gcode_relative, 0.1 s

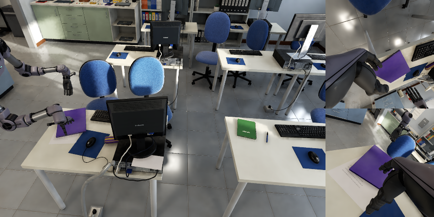R 441 -231 863, 0 0 -100, -7 100 0, 96, tips 15 -12 123, 26 105 124, 5 106 125, -16 106 122, -40 102 103. L 417 251 884, 6 -100 0, 0 0 100, 52, tips 15 -14 125, 24 -80 125, 5 -80 125, -14 -80 122, -35 -81 110. Base. Camera 884 -1456 1979, 19 75 -64, 97 -23 2

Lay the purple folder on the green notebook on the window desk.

T1 G91 G1 X0.0 Y0.0 Z-1.6
T2 G91 G1 X0.1 Y-0.1 Z-1.8 A0.0 B0.0 C0.0 S51.9
